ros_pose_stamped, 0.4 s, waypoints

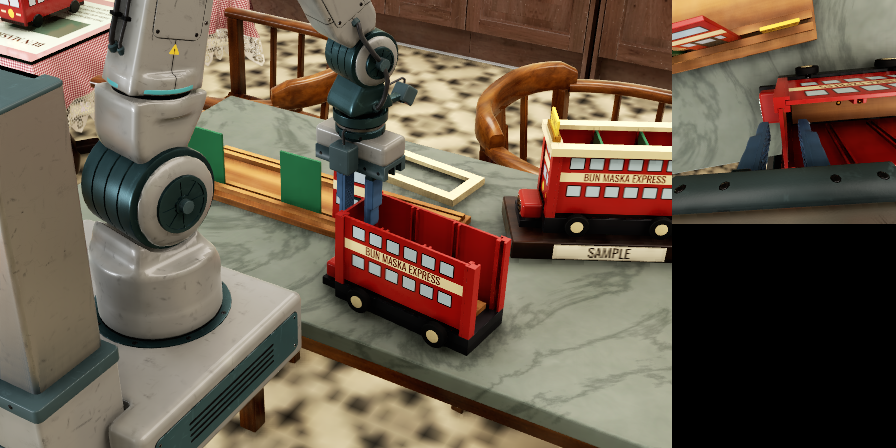R 339 -111 116, 1 0 -100, -13 -99 0, 30. Base. Camera -647 -651 774, 74 43 -52, 51 -86 1
pose: {position: {x: 0.3389, y: -0.1114, z: 0.1159}, orientation: {x: -0.998, y: 0.067, z: -0.003, w: 0.000}}
gripper: {position: 0.0303}
base: {forward: 0.0000, left: 0.0000, turn_left: 0.000}

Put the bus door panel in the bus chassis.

pose: {position: {x: 0.3562, y: -0.1013, z: 0.1659}, orientation: {x: -0.982, y: 0.188, z: -0.002, w: 0.002}}
gripper: {position: 0.0332}
